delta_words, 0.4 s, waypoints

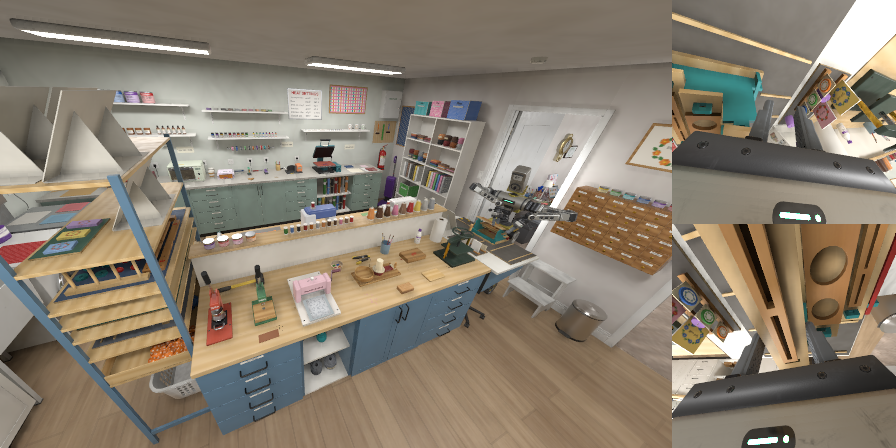R 1619 1014 1911, -3 94 -35, 90 17 39, 56. L 1644 1006 1759, -49 87 10, -75 -36 -55, 30. Base. Camera 1199, 2 49 87, 100 -5 0

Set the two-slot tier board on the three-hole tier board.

R left 2 down 7 tipaway 4 tipright 9 close 10 L right 0 B500500500
